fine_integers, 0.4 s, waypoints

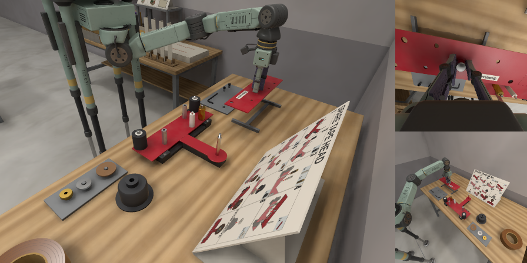R 771 278 143, 0 0 -100, 36 -93 0, 21. Base. Camera 1178 -444 522, -56 56 -61, 68 73 5
77096,27844,14260,-30857,-5674,-76,2072,0,0,0

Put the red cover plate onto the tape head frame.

72750,13800,14637,-30895,-5671,-4,705,3,0,0
